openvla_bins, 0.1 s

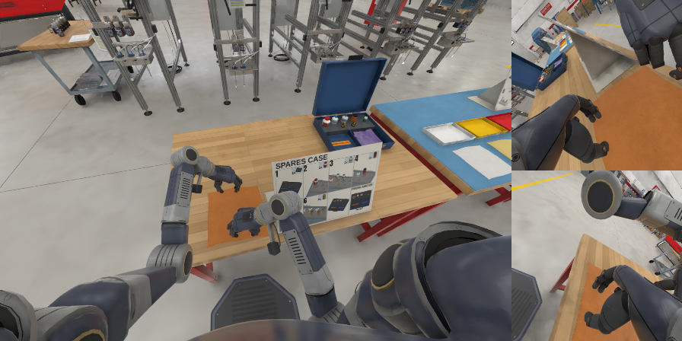R -39 223 606, -1 61 79, -100 -5 2, 45, tips 15 17 124, 23 77 125, 6 77 125, -10 40 66, -22 39 59. L -113 81 717, 0 62 79, -98 16 -13, 44, tips 14 -17 124, 24 -76 125, 6 -76 125, -10 -40 66, -22 -39 60. Base. Head -8 52. Camera 690, 0 -61 -79

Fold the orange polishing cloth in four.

125 128 132 128 128 127 119 128 128 128 128 128 128 128 128 128 128 128 128 128 128 128 128 127 131 127 129 129 118 128 128 128 128 128 128 128 128 128 128 128 128 128 128 128 128 128 128 128 128
